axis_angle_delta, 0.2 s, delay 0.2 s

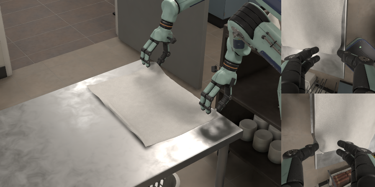R 745 -416 51, 27 28 -92, 65 65 39, 55, tips 0 -40 177, 15 38 178, -15 38 178. L 449 -101 48, 27 27 -92, -65 -65 -39, 55, tips 0 40 177, 15 -38 178, -15 -38 178. Camera 483 1478 1191, 14 -81 -57, -99 -17 0

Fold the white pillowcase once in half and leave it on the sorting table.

right position: -1.2 -1.5 0.5; gripper: 5.6; thumb: 0.0 0.0 0.0; index: 0.0 0.0 0.0; middle: 0.0 0.0 0.0
left position: -1.4 -1.4 0.5; gripper: 5.6; thumb: 0.0 0.1 0.0; index: 0.0 0.0 0.0; middle: 0.0 0.0 0.0
